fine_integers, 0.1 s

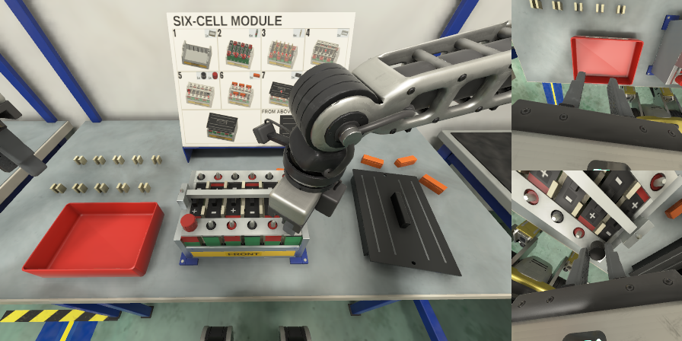R 280 -66 123, 0 0 -100, 81 -59 0, 26. L 319 342 217, 0 0 -100, -17 -99 0, 36. Base. Head 0 49. Camera 118 0 432, 66 0 -75, 0 -100 0
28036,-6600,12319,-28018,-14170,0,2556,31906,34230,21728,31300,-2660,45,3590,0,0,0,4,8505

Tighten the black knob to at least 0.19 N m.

28017,-6580,12295,-29717,-10133,-4,0,31910,34230,21734,31300,-2659,47,3590,2,-1,0,0,8504
